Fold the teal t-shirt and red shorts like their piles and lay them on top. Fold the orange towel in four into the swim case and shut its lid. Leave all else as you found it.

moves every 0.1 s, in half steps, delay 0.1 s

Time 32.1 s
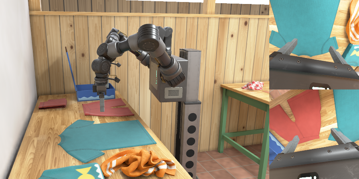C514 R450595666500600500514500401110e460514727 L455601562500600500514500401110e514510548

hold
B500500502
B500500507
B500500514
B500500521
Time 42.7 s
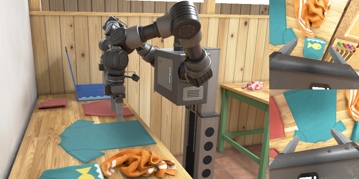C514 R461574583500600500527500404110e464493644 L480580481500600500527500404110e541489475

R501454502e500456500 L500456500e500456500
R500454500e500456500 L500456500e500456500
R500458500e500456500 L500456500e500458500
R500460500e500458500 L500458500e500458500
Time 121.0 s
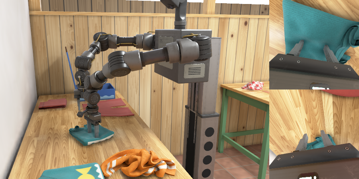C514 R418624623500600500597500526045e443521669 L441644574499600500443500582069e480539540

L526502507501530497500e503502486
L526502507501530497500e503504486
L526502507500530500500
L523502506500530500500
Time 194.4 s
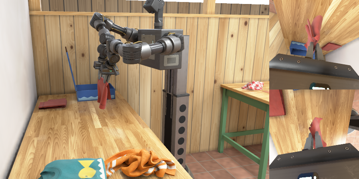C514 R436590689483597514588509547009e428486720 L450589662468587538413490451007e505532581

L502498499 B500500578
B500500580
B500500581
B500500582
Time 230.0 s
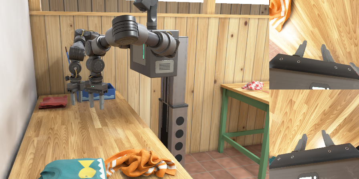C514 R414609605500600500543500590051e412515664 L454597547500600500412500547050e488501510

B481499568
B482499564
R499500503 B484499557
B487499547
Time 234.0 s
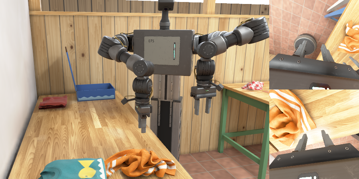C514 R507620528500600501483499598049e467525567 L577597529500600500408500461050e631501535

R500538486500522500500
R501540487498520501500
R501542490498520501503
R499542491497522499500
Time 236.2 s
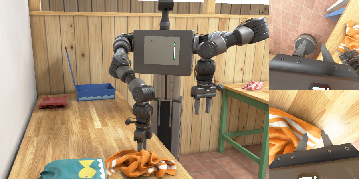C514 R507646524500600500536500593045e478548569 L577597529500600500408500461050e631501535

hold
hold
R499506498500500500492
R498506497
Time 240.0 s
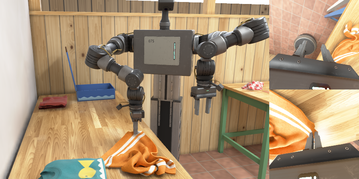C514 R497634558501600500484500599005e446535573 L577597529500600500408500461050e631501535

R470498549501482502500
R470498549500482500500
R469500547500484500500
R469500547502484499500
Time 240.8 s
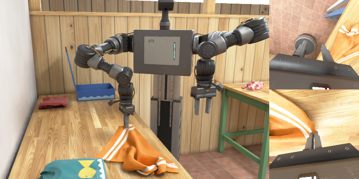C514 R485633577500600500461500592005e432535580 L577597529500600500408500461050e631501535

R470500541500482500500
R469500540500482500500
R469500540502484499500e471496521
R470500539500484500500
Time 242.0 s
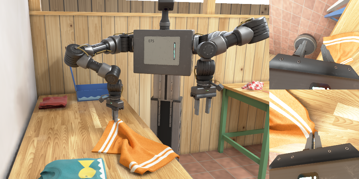C514 R468633598500600500432500573005e414536594 L577597529500600500408500461050e631501535

R490500511500492500500
hold
hold
hold
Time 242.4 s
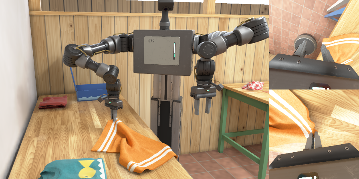C514 R467633600500600500429500571005e413536595 L576597529500600500408500461050e631501535

hold
hold
hold
hold
hold
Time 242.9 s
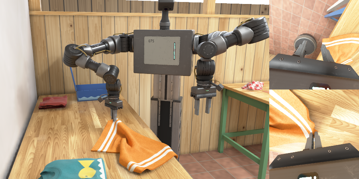C514 R467633600500600500429500571005e413536595 L577597529500600500408500461050e631501535

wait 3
R500500500500498500500 B500500499
L497500499 B500500497
R502500499 L494500499 B500500496
R502500496 L493500500500502500500 B500500494
R504500495500498500500 L493500500 B500500493
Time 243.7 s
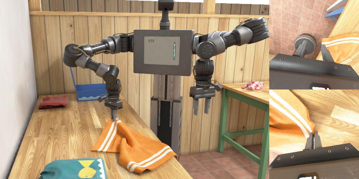C514 R467633600500600500429500571005e412536596 L575597528500600500408500461050e630501534

R504498495500496500500 L494500499500502500500 B500500491
R504498492 L494498499 B500500490
R506500491500496500500 L494498499 B500500489
R508500490500496500500 L494500499500502500500 B500500488
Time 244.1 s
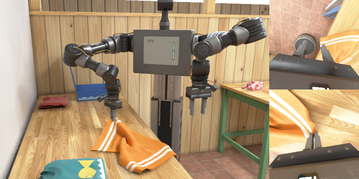C514 R466633601500600500430500572005e412536598 L570597527500600500406500465050e626501532

R508500487500496500500 L496500501 B500500487
R510500486500494500500 L496500501 B500500486
R512500485500494500500 L496500501 B500500485
R512500485500494500500 L494500499 B500500483
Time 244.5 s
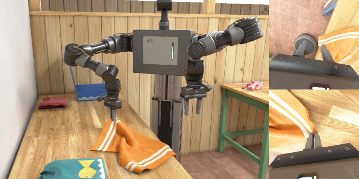C514 R465633602500600500431500572005e411536601 L564597526500600500405500470050e620501529

R512500482500494500500 L493498500500502500500 B500500482
R512500482500492500500 L493498500 B500500481
R513498480500492500500 B500500481
R515498478500492500500 L497500499 B500500480
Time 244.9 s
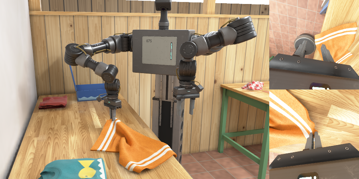C514 R465633602500600500431500573005e411536606 L555597526500600500403500476050e611501525

R518500476500492500500e519494478 L497500499 B500500479
R519500478500492500500e519496478 L496500501500502500500 B500500478
R518500476500490500500e519496478 B500500478
R518500476500490500500e516498480 L497500502 B500500477
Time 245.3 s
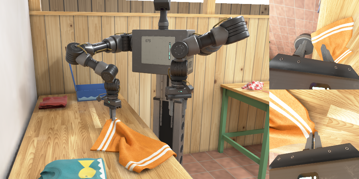C514 R465633603500600500432500573005e412535611 L544597525500600500401500484050e599501520

R518500473499490498500e520496480 B500500476
R518500473500490500500e517498479 L497500499 B500500476
R518500473500490500500e519498478 B500500477
R520500472500490500500 B500500476
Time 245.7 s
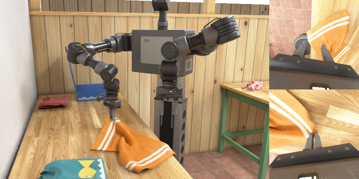C514 R464633603500600500432500573005e413534616 L534597526500600500400500491050e589501516

R522498471500490500500 L498500501 B500500475
R520498472500490500500 B500500475
R520500472500490500500 B500500475
R520500472500490500500 B500500476
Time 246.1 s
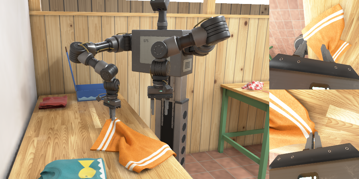C514 R464633603500600501432500573005e414534621 L524597527500600500400500499050e577501514

R521500470498490501500 B500500476
R521500470498488501500 B500500476
R520500472500490500500 B500500476
R521498474500490500500 B500500477
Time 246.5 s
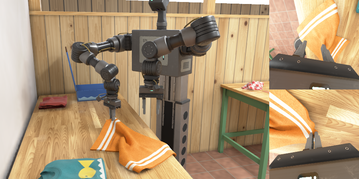C514 R464633603500600500432500573005e416534625 L515597529500600500400500505050e569501512

R520500472500490500500 L503498501 B500500477
R518500473500490500500 B500500477
R518500473499490498500 B500500478
R518498473499490498500 L502500499 B500500479
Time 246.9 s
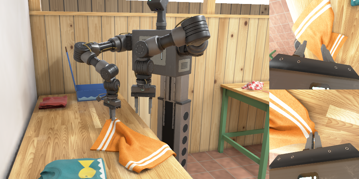C514 R464633603500600500432500573005e419534630 L506597532500600500401500513050e557501511

R518500473500490500500 L502500499 B500500480
R520500475500490500500 L504500499 B500500480
R518500476500492500500 L504500499 B500500481
R516498477500492500500 L504500499500498500500 B500500482
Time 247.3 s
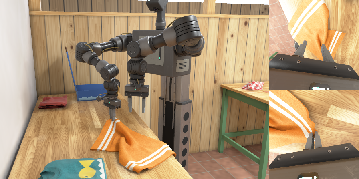C514 R465633603500600500432500573005e421535633 L499597534500600500402500519050e548501510

R516500477500492500500 L504500499 B500500484
R515500478500492500500 B500500484
R516500480500492500500 L503500498 B500500485
R514498481498492501500e515494483 L503500498 B500500486
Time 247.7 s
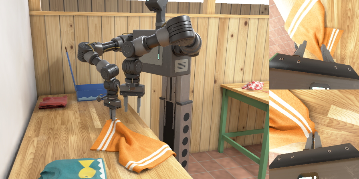C514 R465633602500600500431500573005e424535635 L493597537500600500403500523050e542502510

R512500482498494501500e515494483 L506500498500498500500 B500500488
R512500485500494500500 L506498498 B500500489
R510500486500494500500 L506498498 B500500491
R510498486500494500500 L505500497 B500500492
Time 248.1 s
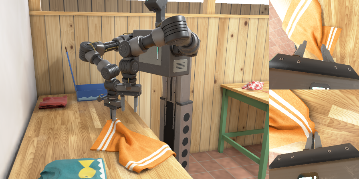C514 R465633602500600500431500572005e425534636 L491597538500600500403500525050e539502510

R508498487500496500500 L505500497500498500500 B500500493
R508500490500496500500 L504500499 B500500494
R506500494 L504500499 B500500496
R506500494500498500500 L506500498 B500500497
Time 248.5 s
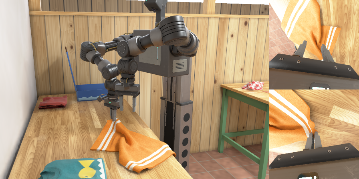C514 R466633601500600500430500571005e427534637 L489597539500600500404500526050e536502510

R504500495500498500500 L506500498500498500500
R504500495 L506500498
R503500498500498500500 L505500497
hold
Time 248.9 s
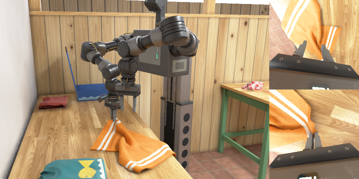C514 R467633600500600500429500571005e428534636 L490597538500600500403500526050e537502509

R500500500 L502498499
hold
hold
hold
L493502500500510500500
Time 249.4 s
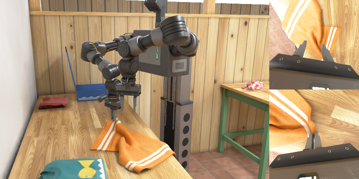C514 R467633600500600500429500571005e428534636 L490597538500600500403500526050e537502509

L486504500500522500500
L480506499500528500500
L479506497498528501500
L477508498498530501500
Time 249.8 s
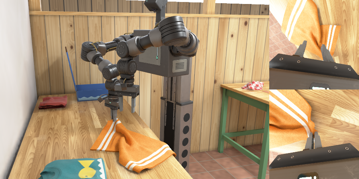C514 R467633600500600500429500571005e428534636 L488597538500600500407500538050e535502510

L477508498500530500500
L474510498500530500500
L474512498500530500500
L472514497500530500500
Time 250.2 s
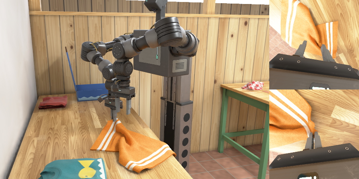C514 R467633600500600500429500571005e428534636 L483599537500600500418500557050e531503511

L470514498500532500500
L468516499498532501500
L470518498498532501503e474506512
L468518499500532500500e473506513
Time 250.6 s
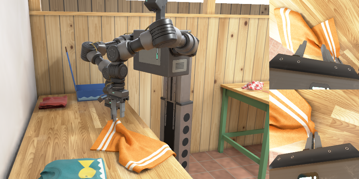C514 R467633600500600500429500571005e428534636 L476603537500600500435500576050e524505514

L467518500501532502500e472506516
L467522498500532500496
L466524499500534500500
L467524500500534500500
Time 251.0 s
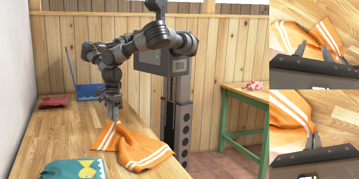C514 R467633600500600500429500571005e428534636 L469607536500600500455500589052e518507518

L469528501501534502500
L471528503499534503500
L472528501498534501500
L472530504498534501500
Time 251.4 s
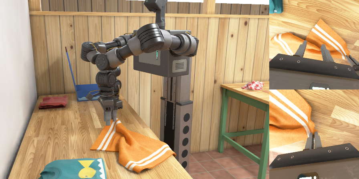C514 R467633600500600500429500571005e428534636 L463613537500600500478500598049e512511522

L472532504500534500503
L472532504500534500500
L474532505500534500500
L476532504498532501496
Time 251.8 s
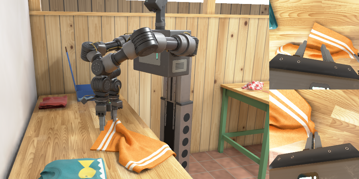C514 R467633600500600500429500571005e428534636 L457620537500600500503500600052e506515526

L481534503498532501500e483532511
L482534505501534502500e488538508
L485534503501532502500e488536508
L487534502500532500500e489536512
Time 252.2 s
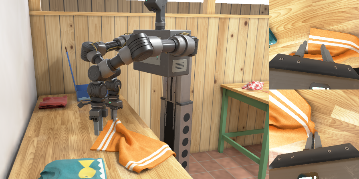C514 R467633600500600500429500571005e428534636 L453627538500600501527500596048e502522529

L489534502498532501500e488534510
L493536504500532500500e489530512
L494532502500532500503e492522513
L497532502500532500500e495524511
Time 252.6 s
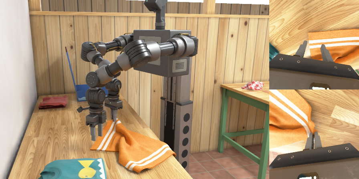C514 R467633600500600500429500571005e428534636 L451634539500600501549500587048e500529532

L497530499498530501497e499530506
L497528499498530501500
L498526501500530500500
L498524501500530500500e500520507
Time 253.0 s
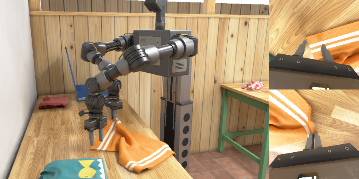C514 R467633600500600500429500571005e428534636 L450640539500600500567500574046e499534534

L498524501500528500500e502524506
L500520500500526500500e499518506
L500518500500526500500
L500510500
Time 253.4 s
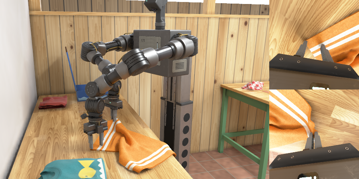C514 R467633600500600500429500571005e428534636 L450645539500600500579500561046e499537535

L500504500500506500500
hold
hold
L502502499500500500492
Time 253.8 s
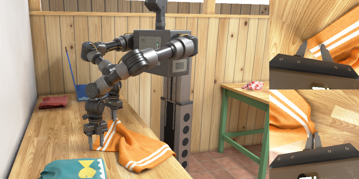C514 R467633600500600500429500571005e428534636 L450646539500600500584500555046e498538536

hold
L503504501500498500492
hold
L501502502500498500492
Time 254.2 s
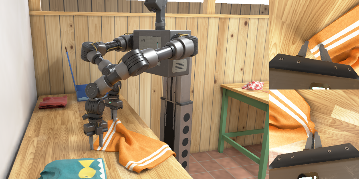C514 R467633600500600500429500571005e428534636 L450646539500600500583500555038e498538535

L503504501
L504504502500500500490
L507504503500500500492
L507504503500500500490
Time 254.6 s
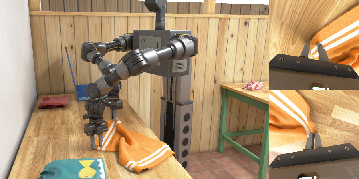C514 R467633600500600500429500571005e428534636 L450646539500600500584500555024e499537535

L507504503500498500492
L505504504500498500491
L505504504
L505504504500500500495
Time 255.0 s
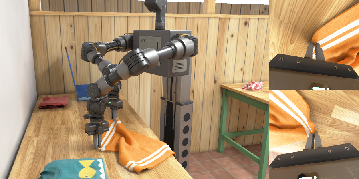C514 R467633600500600500429500571005e428534636 L451646540499600500583501555010e499537534

L508504504500500500495
L508504504
L507504503
L506504501
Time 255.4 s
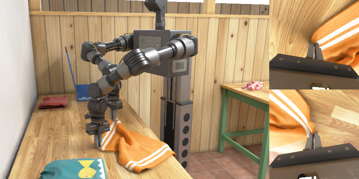C514 R467633600500600500429500571005e428534636 L452646541499600500584501555005e500537533

L506504501502498499490
hold
hold
hold
R498494501 L503494501
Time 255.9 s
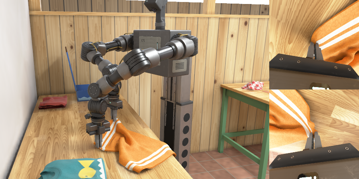C514 R467633600500600500429500571005e428534636 L452646541499600500583500555004e500537533

R498488504 L503482501
R498482504 L501472502
R496480505500502500500 L501464502500498500500
R496476505 L499458503
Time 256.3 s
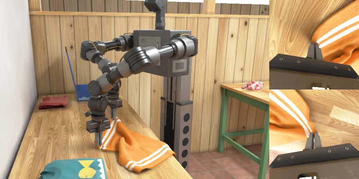C514 R466630601500600500430500571005e427532637 L453641541499600500583500556004e501533531

R496474505 L498456501500498500500
R494472506 L499454503499498498500
R496472508 L499452503
R496472508500502500500 L499450506500498500500
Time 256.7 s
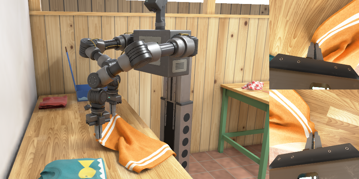C514 R465625602500600500430500571005e425529638 L453633541500600500582500557004e502528530

R494472506 L500450507
R494474506 L499454506500498500500
R497476507 L498458504
R496478505 L499460506502498499500
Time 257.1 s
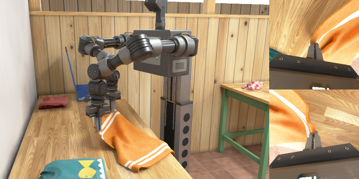C514 R464619603500600500431500572005e423524640 L452621542499600500582501557004e503519529

R493478504500502500500 L499462506500496500500
R495482503 L498468504
R498484504 L498474504
L499484503
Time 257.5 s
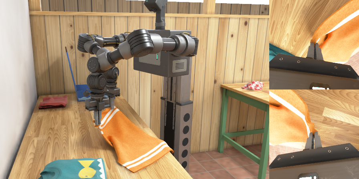C514 R463615604500600500431500573005e422521641 L452615543499600500581501559004e504514528

hold
hold
hold
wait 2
R497488502 L498490501
